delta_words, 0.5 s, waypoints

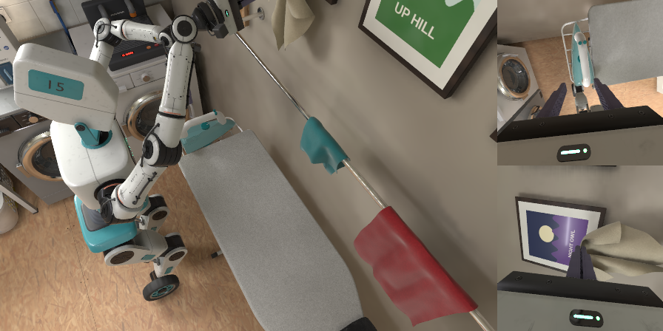R 66 410 820, 85 -24 46, 22 97 12, 2. L -257 950 971, 5 99 -9, 47 -10 -88, 69. Camera 2069, 0 83 55, 100 0 0

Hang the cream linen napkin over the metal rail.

R left 33 down 188 near 20 tipnear 12 tipleft 21 close 2 L near 1
